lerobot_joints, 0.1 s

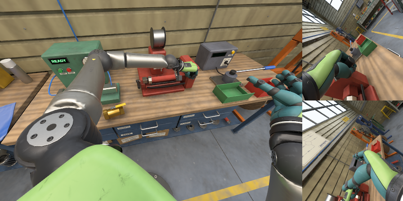R joints 31 13 -30 136 -6 -65 123, 518 -28 1267, 56 81 14, 82 -57 -2, 96, tips 15 -12 123, 21 106 124, 4 106 125, -13 107 122, -28 104 102. L joints 86 55 -95 89 74 -20 -1, 695 240 1037, 46 -7 -89, -67 63 -39, 0, tips 16 -48 121, 21 -54 125, 5 -45 123, -12 -46 120, -27 -58 108. Camera 107 54 1449, 48 45 -75, 68 -73 0
{"right_j1.pos": 31.0, "right_j2.pos": 13.1, "right_j3.pos": -30.0, "right_j4.pos": 136.1, "right_j5.pos": -5.8, "right_j6.pos": -65.0, "right_j7.pos": 123.0, "right_grip.pos": 100, "right_thumb_x.pos": 14.9, "right_thumb_y.pos": -11.9, "right_thumb_z.pos": 123.1, "right_index_x.pos": 21.1, "right_index_y.pos": 105.6, "right_index_z.pos": 124.2, "right_middle_x.pos": 3.9, "right_middle_y.pos": 106.2, "right_middle_z.pos": 125.3, "right_ring_x.pos": -12.6, "right_ring_y.pos": 106.7, "right_ring_z.pos": 121.6, "right_little_x.pos": -28.2, "right_little_y.pos": 104.3, "right_little_z.pos": 102.2, "left_j1.pos": 85.7, "left_j2.pos": 55.0, "left_j3.pos": -95.0, "left_j4.pos": 89.5, "left_j5.pos": 74.2, "left_j6.pos": -20.1, "left_j7.pos": -0.8, "left_grip.pos": 0, "left_thumb_x.pos": 15.9, "left_thumb_y.pos": -48.1, "left_thumb_z.pos": 120.9, "left_index_x.pos": 21.3, "left_index_y.pos": -54.3, "left_index_z.pos": 124.9, "left_middle_x.pos": 4.6, "left_middle_y.pos": -44.8, "left_middle_z.pos": 122.5, "left_ring_x.pos": -11.8, "left_ring_y.pos": -46.3, "left_ring_z.pos": 120.2, "left_little_x.pos": -27.3, "left_little_y.pos": -57.6, "left_little_z.pos": 108.4}

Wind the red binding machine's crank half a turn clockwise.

{"right_j1.pos": 31.0, "right_j2.pos": 13.2, "right_j3.pos": -29.9, "right_j4.pos": 136.1, "right_j5.pos": -5.7, "right_j6.pos": -64.9, "right_j7.pos": 123.0, "right_grip.pos": 100, "right_thumb_x.pos": 14.9, "right_thumb_y.pos": -11.9, "right_thumb_z.pos": 123.1, "right_index_x.pos": 21.1, "right_index_y.pos": 105.6, "right_index_z.pos": 124.3, "right_middle_x.pos": 3.9, "right_middle_y.pos": 106.2, "right_middle_z.pos": 125.3, "right_ring_x.pos": -12.6, "right_ring_y.pos": 106.7, "right_ring_z.pos": 121.6, "right_little_x.pos": -28.2, "right_little_y.pos": 104.3, "right_little_z.pos": 102.2, "left_j1.pos": 88.5, "left_j2.pos": 50.4, "left_j3.pos": -95.6, "left_j4.pos": 84.8, "left_j5.pos": 78.0, "left_j6.pos": -21.8, "left_j7.pos": -2.6, "left_grip.pos": 0, "left_thumb_x.pos": 20.0, "left_thumb_y.pos": -76.1, "left_thumb_z.pos": 103.9, "left_index_x.pos": 19.3, "left_index_y.pos": -34.3, "left_index_z.pos": 114.9, "left_middle_x.pos": 5.1, "left_middle_y.pos": -40.1, "left_middle_z.pos": 118.9, "left_ring_x.pos": -11.7, "left_ring_y.pos": -44.8, "left_ring_z.pos": 119.0, "left_little_x.pos": -27.2, "left_little_y.pos": -57.3, "left_little_z.pos": 108.3}
